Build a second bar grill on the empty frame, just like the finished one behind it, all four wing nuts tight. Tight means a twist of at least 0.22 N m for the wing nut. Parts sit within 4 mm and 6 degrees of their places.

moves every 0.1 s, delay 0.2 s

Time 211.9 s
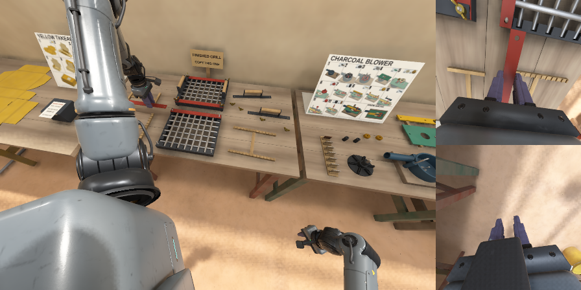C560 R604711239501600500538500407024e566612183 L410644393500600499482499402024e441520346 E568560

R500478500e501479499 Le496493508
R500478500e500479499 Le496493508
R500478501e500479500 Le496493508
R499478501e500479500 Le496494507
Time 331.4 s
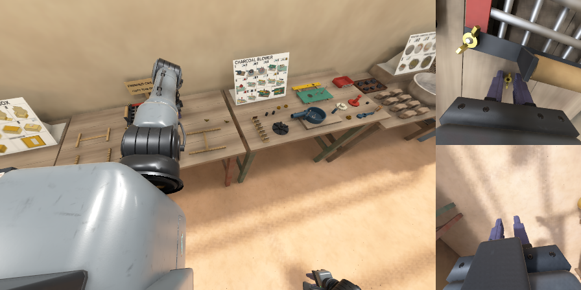C558 R601715211500600500509500400024e549615169 L430699435500600500464500593024e453583377 E585558

hold
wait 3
L500495500500499500500
L500490500
L501482500500499499500
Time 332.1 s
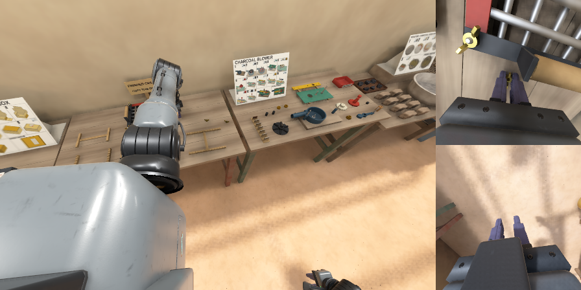C558 R601715211500600500509500400024e549615169 L430699435500600500464500593013e453583377 E585558

L501475500500498499500
L501470499500497500500
L502469496500496500500
L500472493500493500500e509471499
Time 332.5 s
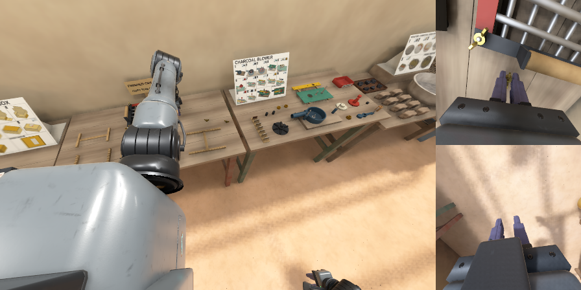C558 R601715211500600500509500400024e549615169 L430692435500600500462500592013e454575378 E585558

L497478489500487500500
L494484486499479500500
L493489484499472499500
L491492482500468500500
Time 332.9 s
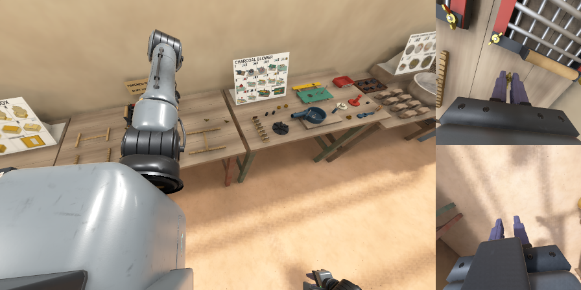C558 R597710211500600500508500400024e544610169 L426674433500600501451499587013e454556378 E585558

L491494480500467500500
L491494479499468500500
L490494478499468500500
L490495478500467500500
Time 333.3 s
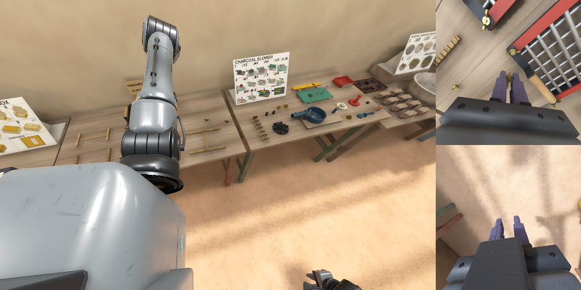C558 R597710211500600500509500400024e544610169 L423670425500600501417500556013e454548376 E585558

L491496479500468500500e487483493
L492495483500473500500e475480490
L493496486500478500500e464480486
L494497486500479500500e457484482
